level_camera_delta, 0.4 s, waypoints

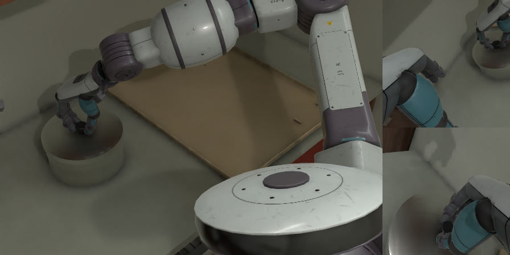R -268 927 1054, -1 100 1, -92 -1 39, 18, tips 22 39 153, 30 78 154, 6 77 154. L -421 784 823, 0 100 0, 25 0 -97, 119, tips 21 14 152, 30 -130 154, 6 -130 154. Base. Camera 1047, 0 66 75, 100 0 0

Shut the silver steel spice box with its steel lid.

R501506500500500500485t503525491i498483494m501491496 L500500500 B500500500
